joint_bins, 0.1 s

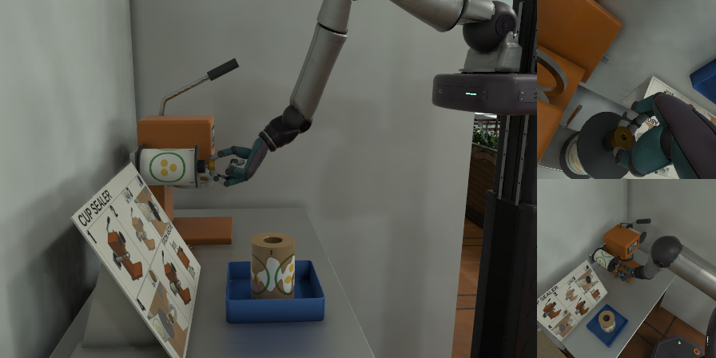R joints 2 74 -23 92 -26 -44 -132, 679 -179 237, 98 -18 0, 3 20 -98, 23, tips 15 29 124, 24 68 125, 6 66 125, -10 43 56, -22 42 51. Torso joints 912. Base. Camera 836 1015 476, -23 -95 -22, -97 24 0

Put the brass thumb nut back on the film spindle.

128 128 128 128 128 128 128 22 128 130 127 128 128 128 128 128 128 128 128 128 128 128 128 128 128 128 128
